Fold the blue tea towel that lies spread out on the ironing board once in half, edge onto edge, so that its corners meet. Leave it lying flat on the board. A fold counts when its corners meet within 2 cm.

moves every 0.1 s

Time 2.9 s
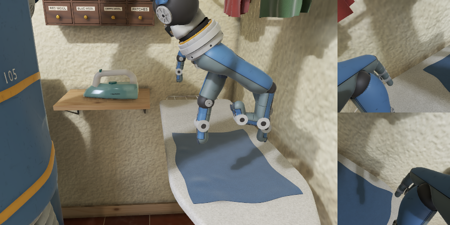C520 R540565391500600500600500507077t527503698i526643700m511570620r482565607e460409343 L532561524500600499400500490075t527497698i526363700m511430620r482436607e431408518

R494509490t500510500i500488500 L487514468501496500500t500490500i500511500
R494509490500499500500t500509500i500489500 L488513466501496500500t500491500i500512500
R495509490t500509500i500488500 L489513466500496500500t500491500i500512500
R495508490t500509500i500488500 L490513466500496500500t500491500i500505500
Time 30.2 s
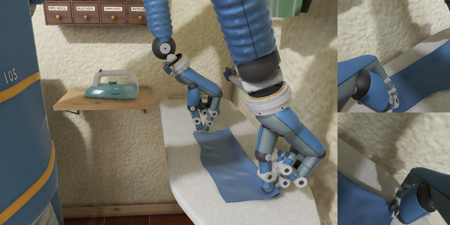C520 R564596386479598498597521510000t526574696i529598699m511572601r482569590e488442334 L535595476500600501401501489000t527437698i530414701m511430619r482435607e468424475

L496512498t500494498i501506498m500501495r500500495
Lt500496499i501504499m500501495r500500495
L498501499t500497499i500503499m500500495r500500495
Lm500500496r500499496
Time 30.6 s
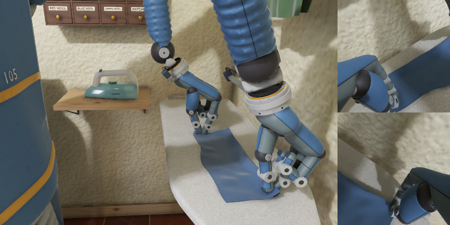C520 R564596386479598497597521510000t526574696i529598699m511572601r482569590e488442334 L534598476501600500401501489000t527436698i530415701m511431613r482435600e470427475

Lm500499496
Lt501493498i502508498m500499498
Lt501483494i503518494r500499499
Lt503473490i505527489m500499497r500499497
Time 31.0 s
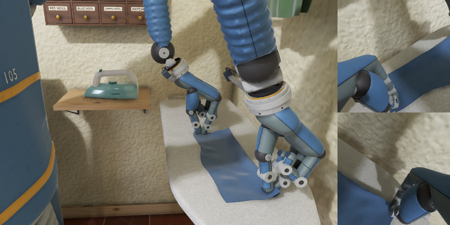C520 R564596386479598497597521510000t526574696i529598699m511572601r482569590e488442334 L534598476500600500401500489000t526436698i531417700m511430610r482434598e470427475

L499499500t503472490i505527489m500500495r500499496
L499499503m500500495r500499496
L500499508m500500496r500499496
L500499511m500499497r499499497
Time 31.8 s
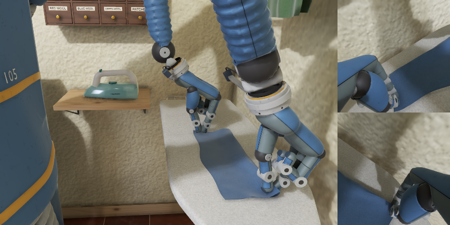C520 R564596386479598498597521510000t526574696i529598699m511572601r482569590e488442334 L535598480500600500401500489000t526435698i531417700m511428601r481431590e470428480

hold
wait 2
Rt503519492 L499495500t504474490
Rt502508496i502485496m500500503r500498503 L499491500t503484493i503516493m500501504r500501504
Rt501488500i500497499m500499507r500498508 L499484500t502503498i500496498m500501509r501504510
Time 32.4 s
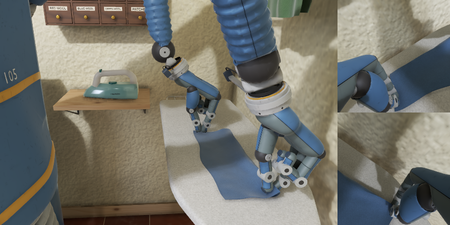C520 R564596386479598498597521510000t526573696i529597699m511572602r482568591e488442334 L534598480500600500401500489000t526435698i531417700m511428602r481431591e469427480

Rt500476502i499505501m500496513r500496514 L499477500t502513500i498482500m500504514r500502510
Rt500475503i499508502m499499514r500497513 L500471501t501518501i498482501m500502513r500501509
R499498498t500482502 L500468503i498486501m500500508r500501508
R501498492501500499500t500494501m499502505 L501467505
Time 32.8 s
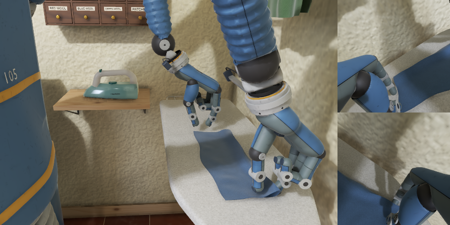C520 R564596386479598497597521510013t526547698i528603700m511570617r482564606e488442334 L535591481501600500401501489010t527451698i529399700m511431618r481434604e465422480

R502496484501500498500t500499500m500500503e501502497 L501467507m499499502
R501491472501500496500i500499500e495491500 L502467509
R498485465501500494500m500500501e488480507 L502468510
R492479467500500493500 L502472510
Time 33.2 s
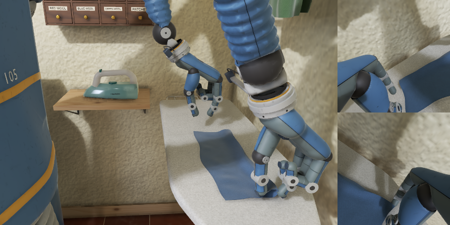C520 R565594380482598499598518511014t526547698i529603700m511570620r482564607e486438334 L535582483500600500401501489014t527454698i529398700m510430620r482435607e459415481

R486476473500500494500 L501476510
R481477480499501495500e478475528 L501481509
R478477483499501496500e485479499 L501484509500500500500
R473472487499501495500e492478458 L502484509
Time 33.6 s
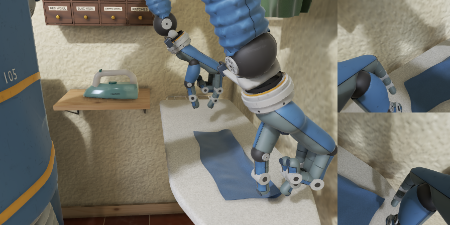C520 R562587373488599499599512511014t526547698i529603700m511570620r482564607e478428344 L536576487500600500401500489014t527454698i529398700m510430620r482435607e454411484

R466466489500501494500 L502483510
R460463491501500493500 L503482509
R458463495501500494500 L501484509
R463468500501499495500 L500490508
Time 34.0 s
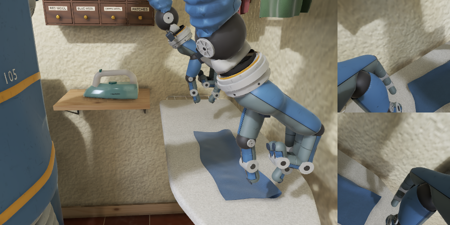C520 R553576371497600500599503510014t526547698i529603700m511570620r482564607e474419321 L537571489500600500401500490014t527454698i529398700m510430620r482435607e451409487

R470475501501500497500 Li500499500
R480484500 L501497503500500500500
Lm499500500
R494496498
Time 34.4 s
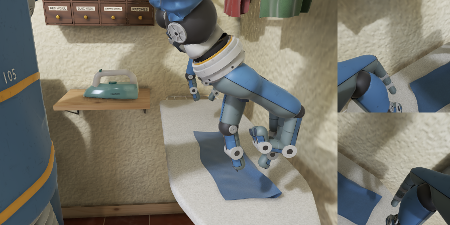C520 R546570372501600501599499510014t526547698i529603700m511570620r482564607e470415316 L537570491500600500401500489014t527454698i529397700m510430620r482435607e450409488

R497498498 L499498498i501500500
hold
hold
Lm499500500
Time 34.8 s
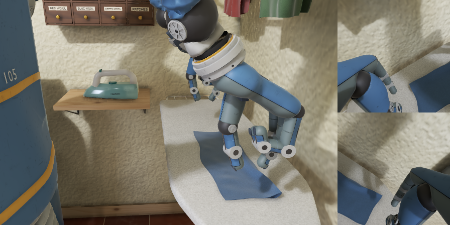C520 R546570371500600501600500510014t526547698i529603700m511570620r482564607e470414317 L537570491500600500401500490014t527454698i530397700m509430620r482435607e450408488

hold
hold
Lm499500499
hold
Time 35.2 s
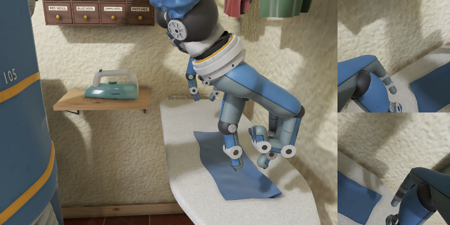C520 R546570371500600500600500510014t526547698i529603700m511570620r482564607e469414317 L537570491500600500401500489014t527454698i530398700m509430620r482435607e450408488

Li501499500m499500500
Li501499500m499500500
Li501499500m498500500
Li502499500
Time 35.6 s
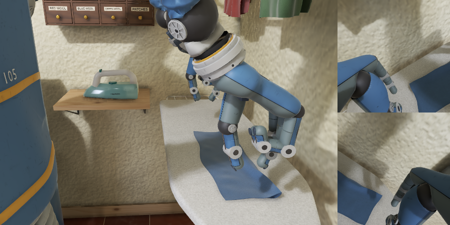C520 R546570371500600500600500510014t526547698i529603700m511570620r482564607e469414317 L537570491500600500401500490014t527454698i532398700m507430620r482435607e450408488

Li500499500
Li500499500
Lm499500500
Li500499500m498500500
Li501499500
hold
Li501499500m498501499
hold
Li501499500m498501500
Lm498500500
Lm498500500
done
